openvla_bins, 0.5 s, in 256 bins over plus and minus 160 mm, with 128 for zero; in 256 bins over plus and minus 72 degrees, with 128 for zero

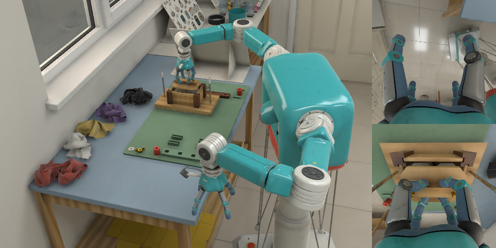R 0 -211 2209, 6 82 57, -42 -50 76, 31, tips 0 -24 122, 23 0 122, 0 21 122, -20 0 123. L 87 243 1413, 6 82 57, -54 -45 71, 126, tips 0 73 123, 73 0 123, 0 -73 123, -73 0 123. Base. Camera 1224, -6 -82 -57

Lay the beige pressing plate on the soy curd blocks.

128 132 130 128 128 128 33 128 128 128 128 129 128 128 128 128 128 128 128 128 128 128 128 128 128 255 128 128 128 128 128 128 128 128 128 128 128 128 128 128 128
